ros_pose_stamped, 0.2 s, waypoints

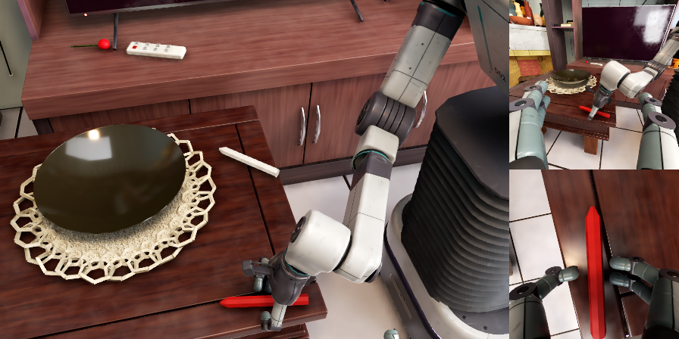R 672 127 3, 33 -11 -94, -17 -98 6, 39, tips 0 -28 130, 12 28 131, -12 28 130. L 630 350 247, 19 -98 -7, -98 -19 -1, 126, tips 0 75 145, 12 -74 147, -12 -74 147. Camera 783 539 815, -15 -67 -72, -98 22 0
right_pose: {position: {x: 0.6724, y: 0.1273, z: 0.0033}, orientation: {x: 0.981, y: -0.082, z: 0.172, w: 0.043}}
right_gripper: {position: 0.0388}
right_thumb: {thumb_x: 0.0000, thumb_y: -0.0283, thumb_z: 0.1296}
right_index: {index_x: 0.0115, index_y: 0.0277, index_z: 0.1307}
right_middle: {middle_x: -0.0115, middle_y: 0.0276, middle_z: 0.1299}
left_pose: {position: {x: 0.6304, y: 0.3502, z: 0.2466}, orientation: {x: 0.562, y: -0.469, z: 0.529, w: 0.430}}
left_gripper: {position: 0.1261}
left_thumb: {thumb_x: 0.0000, thumb_y: 0.0751, thumb_z: 0.1454}
left_index: {index_x: 0.0115, index_y: -0.0741, index_z: 0.1465}
left_middle: {middle_x: -0.0115, middle_y: -0.0741, middle_z: 0.1465}

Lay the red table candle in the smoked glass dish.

right_pose: {position: {x: 0.6728, y: 0.1269, z: 0.0015}, orientation: {x: 0.981, y: -0.082, z: 0.171, w: 0.042}}
right_gripper: {position: 0.0315}
right_thumb: {thumb_x: 0.0000, thumb_y: -0.0243, thumb_z: 0.1296}
right_index: {index_x: 0.0115, index_y: 0.0227, index_z: 0.1308}
right_middle: {middle_x: -0.0115, middle_y: 0.0236, middle_z: 0.1309}
left_pose: {position: {x: 0.6308, y: 0.3503, z: 0.2459}, orientation: {x: 0.562, y: -0.469, z: 0.529, w: 0.430}}
